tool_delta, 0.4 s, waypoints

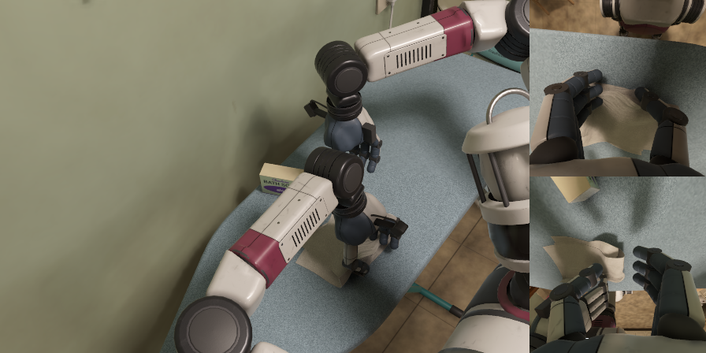R 73 821 699, 7 99 -10, 65 3 76, 44, tips 0 -32 145, 23 30 147, 0 30 147, -23 31 147. L 100 892 562, 29 96 -4, -61 16 -77, 48, tips 0 35 145, 23 -31 147, 0 -30 146, -23 -30 146. Camera 1796, -9 76 65, 99 11 0

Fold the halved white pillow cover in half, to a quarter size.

R500500500500500500501t500500500i500500500m500500500r500500500 L499496503498500500521t500512500i500495500m500491500r500493500
